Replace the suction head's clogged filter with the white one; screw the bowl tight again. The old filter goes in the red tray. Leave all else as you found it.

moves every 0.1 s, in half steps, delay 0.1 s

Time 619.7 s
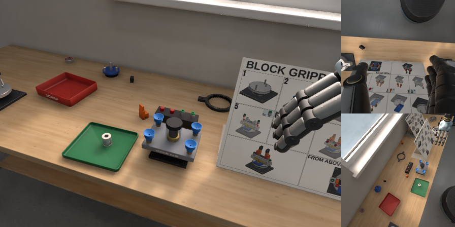C538 R575560313500600500404500528152t500408676i530590678m500590678r470590678e514434232

hold
R496500501500508500500t500503500i500497500m500497500r500497500
R491500504500522500500t500507500i500493500m500493500r500493500
R483502510500544500500t500510500i500490500m500490500r500490500
R475502516500566500500t500511500i500489500m500489500r500489500
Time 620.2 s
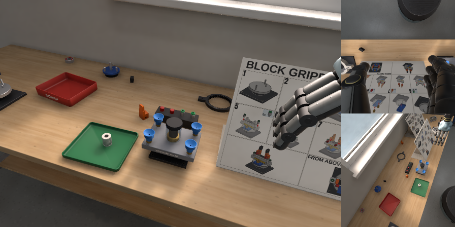C538 R574560314500600500407500538149t500412677i530585679m500585679r470585679e513434232

R467502519500580500500t500509499i500490499m500490499r500490499
R462500523500586500500t500508499i500489499m500489499r500489499
R459502522500586500500t500506500i500489500m500489500r500489500
R455504526500584500500t500506500i500489500m500489500r500489500
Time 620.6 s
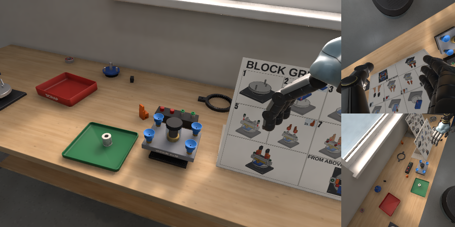C538 R567560318500600500441500581124t500423676i530571678m500571678r470571678e508433236

R449504528500582500500t500507500i500489500m500489500r500489500
R447504532500580500500t500508500i500489500m500489500r500489500
R447504532500580500500t500509499i500489500m500489500r500489500
R445504533501582502500t500509499i500488500m500488500r500488500
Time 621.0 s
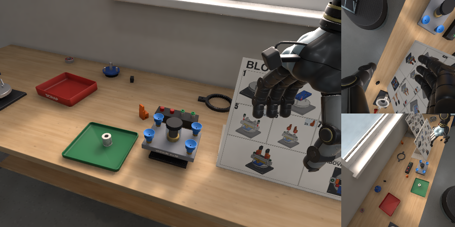C538 R557561323500600500494500600104t500431676i530558678m500558678r470558678e502432241

R444504531501582502500t500510500i500488500m500488500r500488500
R444504531500580500500t500510500i500488500m500488500r500488500
R445504533500580500500t500511500i500489500m500489500r500489500
R445504533500582500500t500510500i500495500m500495500r500495500
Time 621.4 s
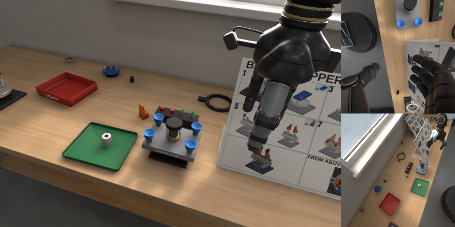C538 R546562330500600500549500587080t500441676i530545678m500545678r470545678e495432245

R444504531501582502500t500510500i500495500m500495500r500495500
R444504531501582502500t500510500
R445504533500582500500t500511500i500498500m500498500r500498500
R445506533500582500500t500503500i500497500m500497500r500497500
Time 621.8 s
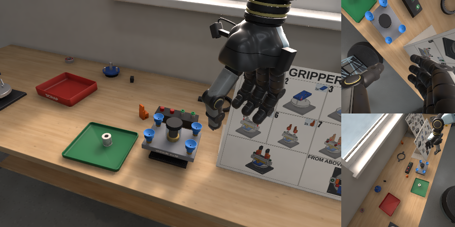C538 R535563336500600500589500546064t500452676i530539678m500539678r470539678e489432249

R445508533500580500500i500499500m500499500r500499500
R444508531500580500500t500502500
R445510533500582500500
R447512532501582502500t500509498i500497499m500497499r500497499
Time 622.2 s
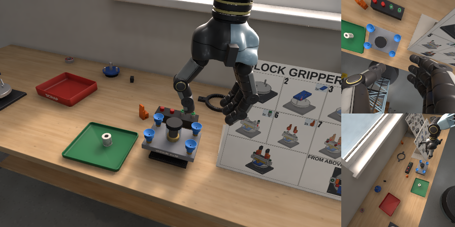C538 R523565343500600500600500492059t500455676i530538678m500538678r470538678e482432254

R451516528501584502500t500502500i500501500m500501500r500501500e475508523
R456518525500586500500t500502500e475508523
R462522523500588500500
R469524518500590500500
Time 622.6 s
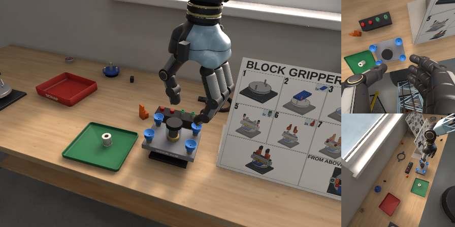C538 R514568349500600500578500438055t500459676i530538678m500538678r470538678e476434259

R475524513500592500500
R483522507500594500500
R488520507500596500500
R495518504500594500500
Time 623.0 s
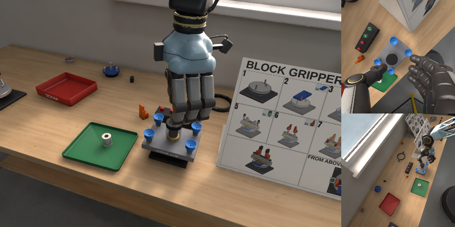C538 R509573351500600500525500403056t500459676i530538678m500538678r470538678e470436265

R498514501500588500500
R500512500500566500500
R500506500500540500500
R500502500500518500500e488504507
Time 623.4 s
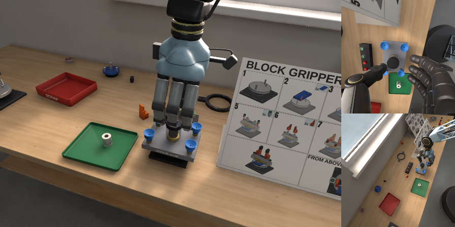C538 R509575352500600500471500404056t500459676i530538678m500538678r470538678e464438268

hold
hold
hold
R500502503
R496508511e488510514
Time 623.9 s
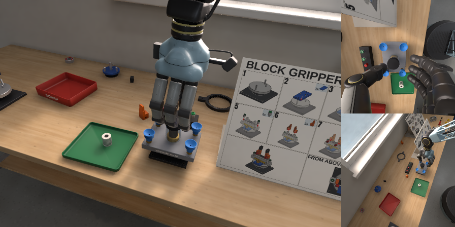C538 R509575352500600500467500406056t500459676i530538678m500538678r470538678e463439269

R493518520e474520529
R491536524e463530544
R492548523e470534547
R496550515e486528538
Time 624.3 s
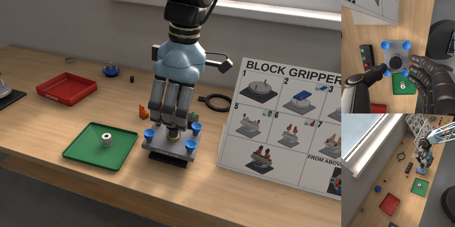C538 R507579355500600500467500406056t500459676i530538678m500538678r470538678e459442274

R499540506e498518524
R502526499
R500514497
R500506500
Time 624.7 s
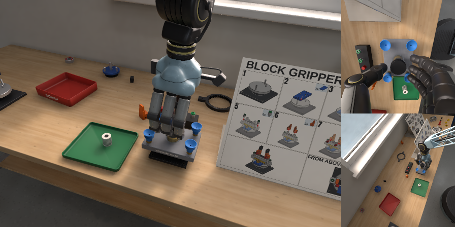C538 R507587357500600500467500406056t500459676i530538678m500538678r470538678e457447281

hold
hold
R500498500500498500500t500503500i500497500m500497500r500497500
Rt500507500i500493500m500493500r500493500
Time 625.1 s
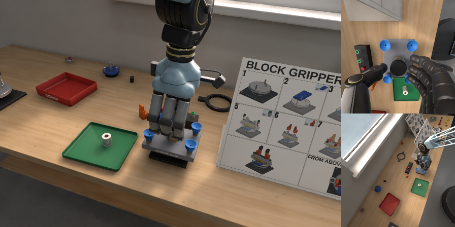C538 R507588357500600500467500406056t500459676i530538678m500538678r470538678e457447281

Rt500510500i500490500m500490500r500490500
R502500499500498500500t500512500i500488500m500488500r500488500
Rt500512500i500488500m500488500r500488500
R500498500500498500500t500501500i500497500m500499500r500497500
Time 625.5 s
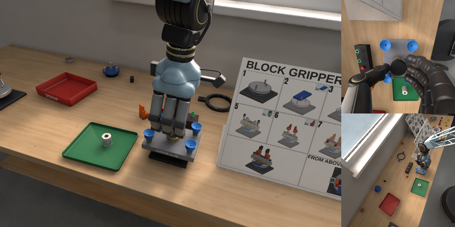C538 R507588357500600500469500405040t500468676i530528678m500531679r470528678e457447281

R500500500500494500500t500507497i500500499m500495498r500500499
R500500500500490500500t500515494i500498498m500491496r500498498
R502500499500482500500t500521492i500493497m500487496r500493497
R500498497500472500500r500494498
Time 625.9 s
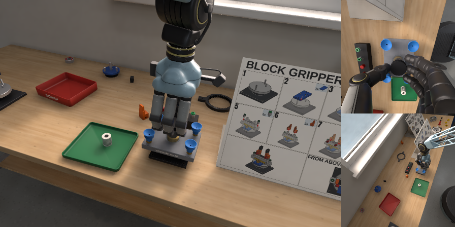C538 R507588357500600500473500404039t500470675i530524677m500532678r470524677e457447281

R500498497502456499500t500520493i500494498m500484496r500494498
R498498497502438499500
R498498497500416500500i500498500m500483496r500497500
R499498498500402500500
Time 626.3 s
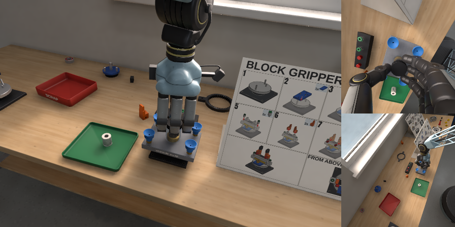C538 R507588357500600500506500400038t500471675i530517675m500532678r470517675e460446279

R499496498501394502500t500519494
R500496497503394500500
R500496497503394500500t500519494i500499500m500481495r500499500
R500496497502394499500
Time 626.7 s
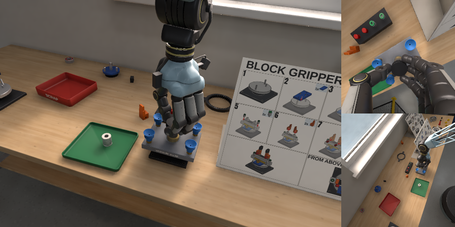C538 R507588357500600500570500428038t500472675i530517675m500533679r470516675e468444277

R502498499500394500500
R502498499501394502500
R503496500501396502500
R504496502501396502500
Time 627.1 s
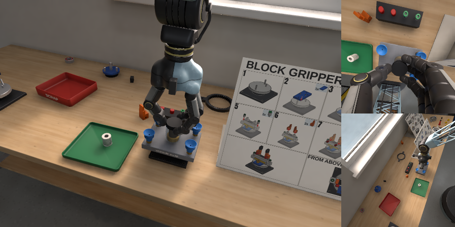C538 R506588356500600500600500493037t500472675i530516675m500533679r470515675e475443274

R502496503500394500500
R502496503501394502500
R501496504503394500500
R502496506503396500500e548502484
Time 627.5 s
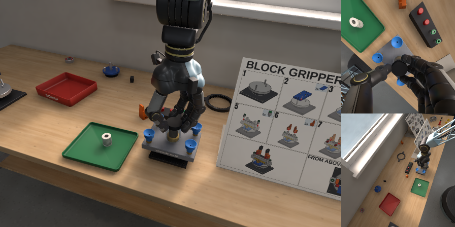C538 R507588356500600499580500560038t500472675i530516675m500533679r470515675e483442272

R500496507500394500500
R500496507500394500500
R499496508501394502500
R498496507501396502500
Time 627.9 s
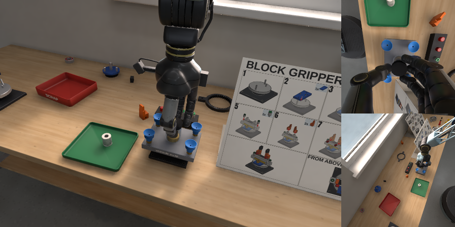C538 R507588356501600500520500598037t500472676i530516675m500533679r470515675e491443269

R496498508501396502500
R494496509500394500500
R493496508500394500500
R493498508501394502500t500520493i500499500m500481495
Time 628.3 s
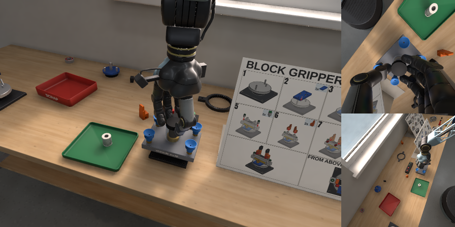C538 R508588356500600499451501587037t500471676i530516675m500532679r470515675e500444267

R492496506501394502500
R492496506501394502500
R491496504502394499500e549516489
R491496504502394499500e551518488
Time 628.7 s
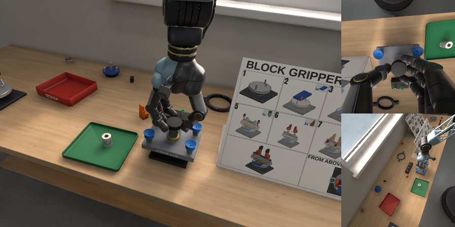C538 R508588356500600500405500533037t500471676i530515675m500532679r470515675e508446265

R490498503500394500500e549520489
R490496503500394500500
R490496503501394502500
R491496502501394502500
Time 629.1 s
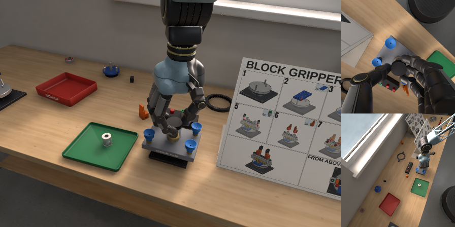C538 R508588357501600500408501462037t500471676i530515675m500532679r470515675e518450263

R490496500500396500500
R490496500500396500500
R490496500500406500500
R492496499500418500500
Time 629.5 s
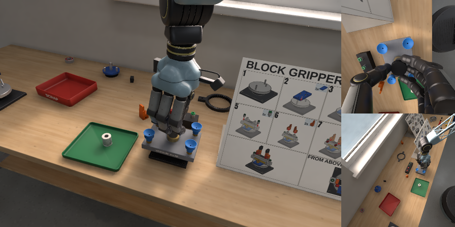C538 R508588357500600500455500411037t500471676i530515675m500532679r470515675e528456261

R492496499500442500500
R493496498501462502500
R493496498501482502500
hold
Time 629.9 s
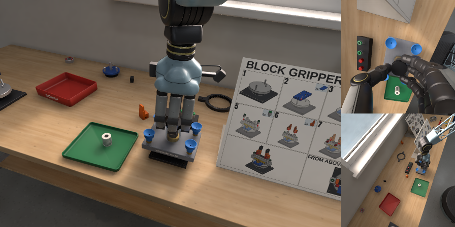C538 R508588357500600500490500400037t500471676i530515675m500532679r470515675e533459260

hold
R499498498
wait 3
R500500500
hold
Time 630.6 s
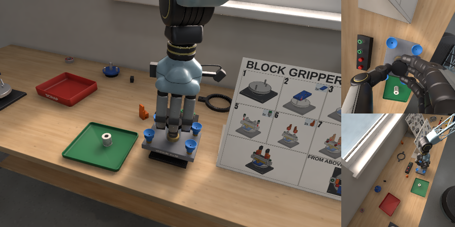C538 R508588357500600500491500400037t500472676i530515675m500533679r470515675e534460260

hold
Rm500479494
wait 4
R496498498t500517494m500482495
R495496496t500508498m500491498
R495496496t500499500m500500501
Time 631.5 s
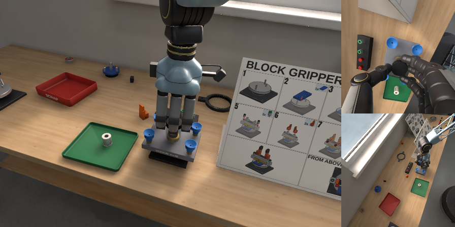C538 R508588357500600500491500400038t500472676i530515675m500533679r470515675e534460260

R495496496502502499500i500501500m500501500r500501500
R495498496500506500500
R496498498500512500500t500501499i500502500m500501499r500502500
R497500500500526500500t500500499i500503500m500502499r500503500
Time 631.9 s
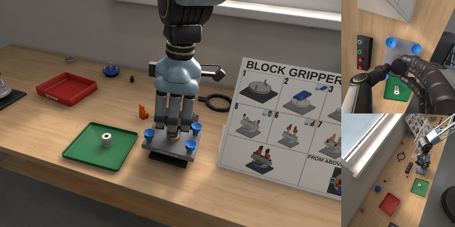C538 R507587357500600500488500401042t500469676i530516675m500534679r470516675e533459260

R497500500500542500500t500496499i500510501m500505500r500508501
R497500500500568500500t500492499i500520502m500507500r500516502
R500498500500590500500t500488499i500525502m500508499r500518502
R502498499500604500500t500491500i500515502m500505499r500515502
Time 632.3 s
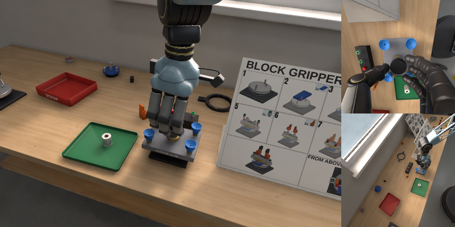C538 R507588357500600500454500411052t500464675i530528676m500539679r470526677e529457261

R500498500500604500500t500496500i500506501m500501499
R500500500500604500500t500500501m500499500
R500500500500604500500m500497500
R500500500500604500500m500497500r500501500
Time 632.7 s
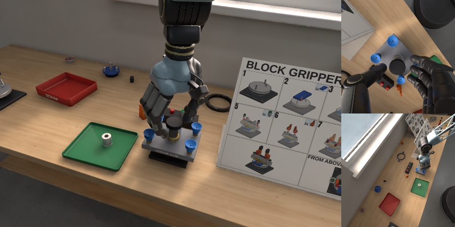C538 R507587357500600500407500464060t500458676i530539678m500542678r470538678e519451263

R500500500501604502500t500501500m500497500e462484508
R500498500500604500500
R502500499498604501500
R500500500498604501500
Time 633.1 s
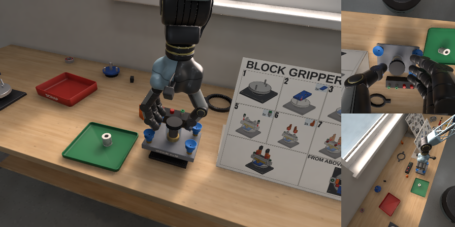C538 R507587357500600500406500535057t500459676i530539678m500539678r470538678e510447265

R502500499500604500500
R502498499500604500500
R500500500500604500500
R500500500500604500500
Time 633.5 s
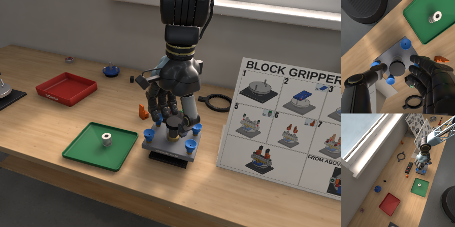C538 R507587357500600500454500589056t500459676i530539678m500539678r470538678e501444267

R500500500500604500500
R500498500500604500500
R500500500500604500500
R500500500500604500500
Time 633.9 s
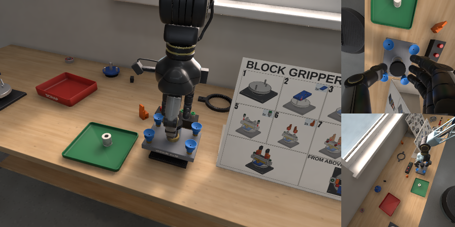C538 R507587357500600500524500597056t500459676i530539678m500539678r470538678e492443269

R500500500500604500500
R500500500500604500500e469498508
R500500500500604500500
R502500499500604500500
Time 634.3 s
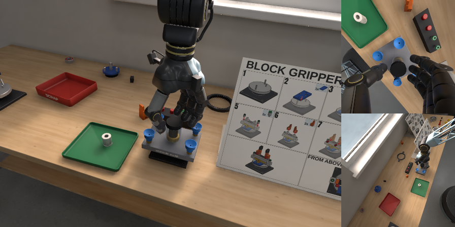C538 R507588357500600500583500556056t500459676i530539678m500539678r470538678e485442271

R500498500500602500500
R500500500500602500500
R500500500500604500500
R500500500500604500500
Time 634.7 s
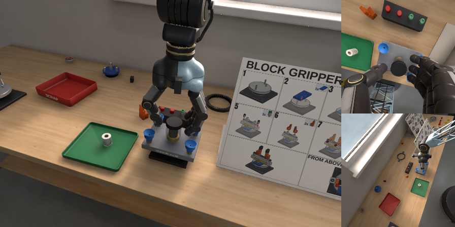C538 R507587357500600500599500488056t500459676i530539678m500539678r470538678e477442273

R500500500500604500500
R502500499500604500500
R502502499500604500500
R500502500498604501500
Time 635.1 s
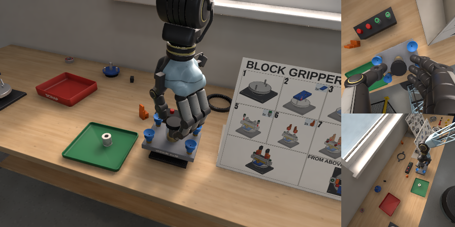C538 R507587357500600500566500425056t500459676i530538678m500539678r470538678e469443276

R499500498498604501500
R500500500500602500500
R500500500500590500500
R500500500500574500500
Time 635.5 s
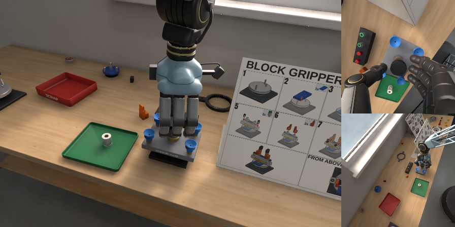C538 R507587357500600501500501400056t500459676i530538678m500539678r470538678e461445279

R502500499499552498500
R500500500499532498500
R500500500
hold
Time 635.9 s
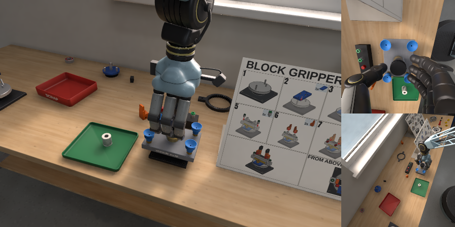C538 R507587357500600500468500405056t500459676i530538678m500539678r470538678e456447280

hold
R499500498500500500500
hold
R500500500t500504500i500497500m500497500r500497500
Rt500507500i500494500m500493500r500493500
R500500500500498500500t500510500i500490500m500490500r500490500
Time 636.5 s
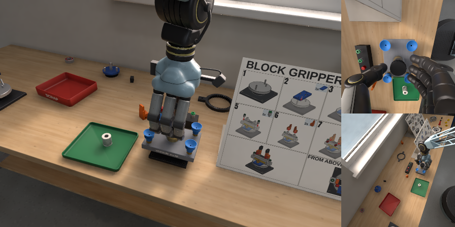C538 R507587357500600500467500405055t500459676i530538678m500538678r470538678e455447281

Rt500512500i500489500m500488500r500488500e510496497
R500500500500498500500t500511500i500489500m500489500r500490500
Rt500501499i500502500m500500499r500501500
R500500500500494500500t500504497i500503499m500498498r500502499
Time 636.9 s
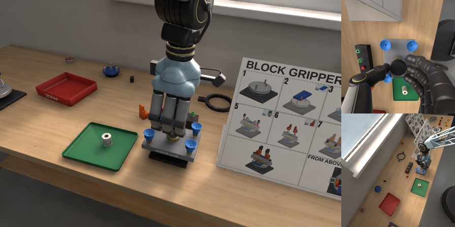C538 R507587357500600500468500405039t500468677i530527678m500531679r470526678e457446280

R502500499500486500500t500508496i500502499m500495497r500501499
R502500499500470500500r500499499
R500498500500452500500t500510498i500496500m500492499r500497500
R499496498500430500500t500509498i500497500
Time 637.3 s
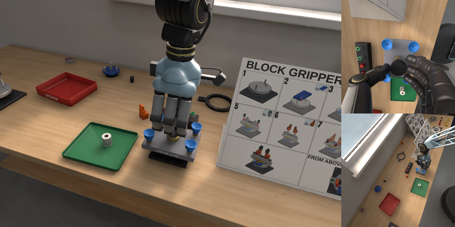C538 R507588357500600500478500402039t500469675i530528677m500532678r470527677e458446280

R500496497501412502500r500498500
R500498497501400502500t500509498i500498500m500491499r500498500
R502498499502396499500t500510498m500491498
R500498500502396499500
